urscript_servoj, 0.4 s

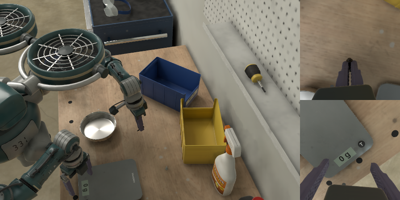R joints 84 0 -80 89 84 -100 88, 292 45 88, 0 0 -100, 0 -100 0, 80. L joints 60 74 -54 106 77 -97 91, 326 356 77, 8 8 -99, 89 -46 4, 3. Torso joints 562. Camera 784 -260 1031, -38 58 -72, 84 54 -2
servoj([1.4642, -0.0050, -1.3967, 1.5502, 1.4591, -1.7421, 1.5368]) # right
rq_move(0) # right
servoj([1.0480, 1.2837, -0.9418, 1.8525, 1.3523, -1.6952, 1.5951]) # left
rq_move(244) # left
set_torso([0.562])

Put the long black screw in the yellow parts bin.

servoj([1.4646, -0.0056, -1.3968, 1.5483, 1.4588, -1.7418, 1.5354]) # right
servoj([1.0809, 1.2581, -0.9360, 1.8118, 1.3231, -1.7209, 1.5425]) # left
rq_move(255) # left
